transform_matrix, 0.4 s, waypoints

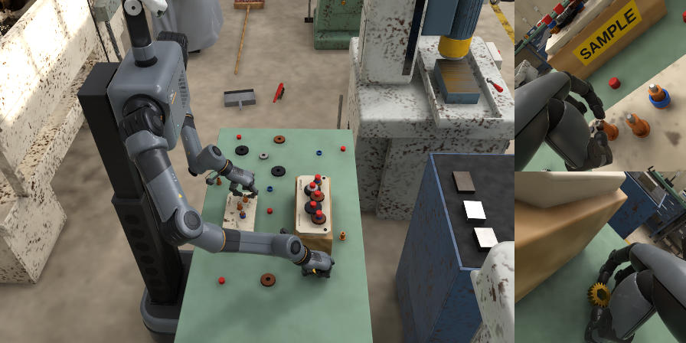R 581 -295 -1, 0 0 -100, 98 21 0, 17, tips 18 22 107, 26 68 109, 6 44 74, -13 40 67. L 310 6 39, 8 -2 -100, -100 0 -8, 8, tips 16 -28 108, 25 -60 110, 6 -45 64, -14 -43 56. Base. Camera 528 -1193 1358, -10 71 -70, 99 9 -5
right matrix: -0.210 0.978 0.002 0.581 0.978 0.210 0.000 -0.295 0.000 0.002 -1.000 -0.001; gripper: 0.017; thumb: 0.018 0.022 0.107; index: 0.026 0.068 0.109; middle: 0.006 0.044 0.074; ring: -0.013 0.040 0.067
left matrix: -0.001 -0.997 0.078 0.310 -1.000 0.000 -0.015 0.006 0.015 -0.078 -0.997 0.039; gripper: 0.008; thumb: 0.016 -0.028 0.108; index: 0.025 -0.060 0.110; middle: 0.006 -0.045 0.064; ring: -0.014 -0.043 0.056
base: 0.000 0.000 0.000

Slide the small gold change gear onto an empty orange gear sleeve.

right matrix: -0.211 0.978 0.000 0.581 0.978 0.211 -0.001 -0.296 -0.001 0.000 -1.000 0.005; gripper: 0.000; thumb: 0.018 0.036 0.103; index: 0.025 0.055 0.103; middle: 0.006 0.044 0.070; ring: -0.013 0.040 0.062
left matrix: -0.001 -0.997 0.071 0.318 -1.000 0.001 -0.002 0.053 0.002 -0.071 -0.997 0.077; gripper: 0.031; thumb: 0.017 -0.014 0.109; index: 0.027 -0.078 0.109; middle: 0.006 -0.044 0.073; ring: -0.013 -0.040 0.066
base: 0.000 0.000 -0.001
